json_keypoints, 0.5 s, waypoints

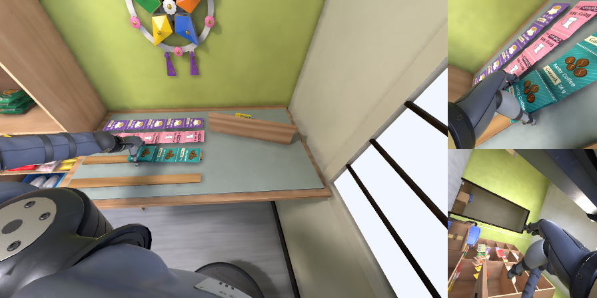R -10 203 -26, 7 100 0, -94 7 33, 96, tips 15 -12 123, 21 106 124, 4 106 125, -13 107 122, -28 104 102. L 384 586 24, 1 0 -100, -90 -43 -1, 84, tips 15 4 125, 21 -96 126, 4 -93 125, -13 -94 122, -28 -95 107. Base. Head 26 49. Camera 120 34 604, 60 29 -75, 44 -90 0
{"right": {"points": [-19.1, 83.5, -25.3, 44.2, 199.2, -44.9, -65.1, 207.2, -6.9], "thumb": [15.0, -12.0, 123.1], "index": [21.1, 105.7, 124.2], "middle": [4.0, 106.2, 125.3], "ring": [-12.5, 106.7, 121.6], "little": [-28.2, 104.4, 102.2]}, "left": {"points": [382.9, 585.4, 143.5, 337.1, 563.2, 23.1, 430.6, 608.0, 24.0], "thumb": [14.7, 4.1, 125.2], "index": [21.0, -95.8, 126.5], "middle": [4.0, -93.1, 125.3], "ring": [-12.6, -94.3, 121.8], "little": [-27.9, -95.3, 106.9]}, "base": [0.0, 0.0, 0.000], "head": [0.450, 0.849]}

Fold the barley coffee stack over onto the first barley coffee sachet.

{"right": {"points": [-18.8, 83.5, -25.3, 44.5, 199.2, -44.9, -64.8, 207.2, -6.8], "thumb": [14.9, -11.9, 123.1], "index": [21.1, 105.6, 124.3], "middle": [3.9, 106.2, 125.3], "ring": [-12.6, 106.7, 121.6], "little": [-28.2, 104.3, 102.2]}, "left": {"points": [383.4, 585.0, 162.6, 345.8, 566.6, 42.2, 423.1, 603.7, 43.0], "thumb": [15.4, -7.5, 127.1], "index": [20.9, -87.5, 126.6], "middle": [4.1, -89.3, 125.3], "ring": [-12.6, -91.1, 121.7], "little": [-27.1, -91.0, 108.4]}, "base": [-0.2, 0.0, 0.000]}
